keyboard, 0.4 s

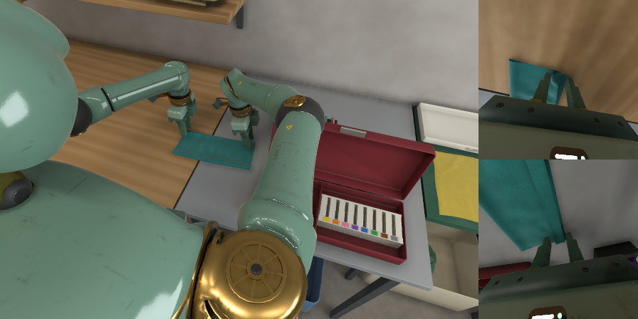R 39 656 605, 20 98 -6, 25 0 97, 30. L -175 658 657, -1 100 -1, 25 1 97, 30. Base. Camera 686, 1 78 62, 100 -1 0

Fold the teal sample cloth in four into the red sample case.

R> a16 r49 s6 q12 j2 L> a51 r63 s13
